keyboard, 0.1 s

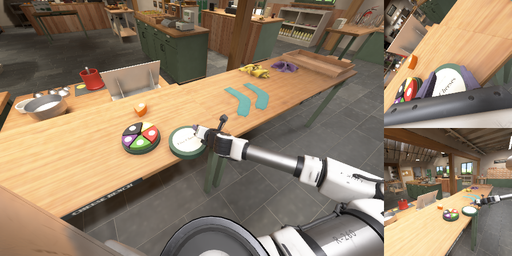R 41 486 479, -29 50 82, 90 44 5, 58. Base. Head 21 45. Camera 571, 0 71 71, 100 0 0

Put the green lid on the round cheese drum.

> d8 r1 s15 k2 q3 j6 x5
